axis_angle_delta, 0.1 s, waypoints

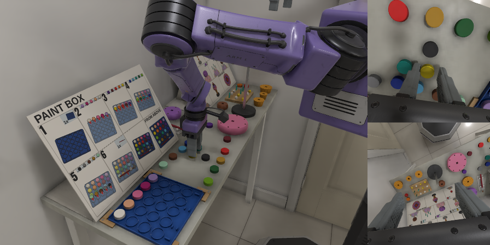R 381 -187 1215, 0 0 -100, 0 100 0, 94. L 405 226 812, 0 0 -100, -34 94 0, 34. Base. Camera -70 778 1335, 60 -63 -50, -73 -69 0

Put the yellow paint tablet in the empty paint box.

right position: 0.1 0.0 0.0
left position: 0.1 -0.1 -1.0; rotation: -0.79 -0.37 0.49 0.2
base: 0.1 0.0 0.0
